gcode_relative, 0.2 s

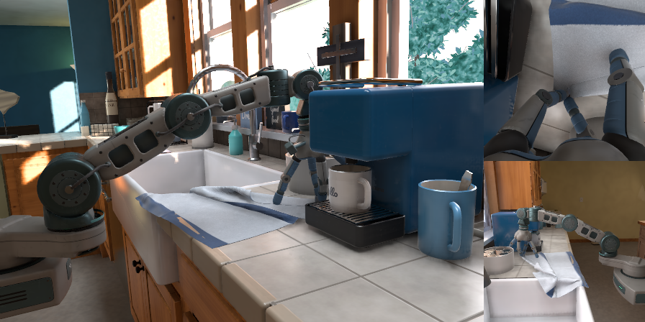R 740 -175 34, 12 -3 -99, 37 93 2, 0, tips 0 -7 160, 107 0 151, 0 11 159, -107 0 151. Camera 174 -940 285, 42 89 -17, 90 -43 -5

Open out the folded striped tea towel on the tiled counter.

G91 G1 X0.3 Y-0.2 Z-0.4 A0.0 B0.0 C0.0 S20.0
M100 (thumb) 0.0 -20.6 2.5
M100 (index) 11.4 0.0 -7.8
M100 (middle) 0.0 18.6 2.5
M100 (ring) -11.4 0.0 -7.8
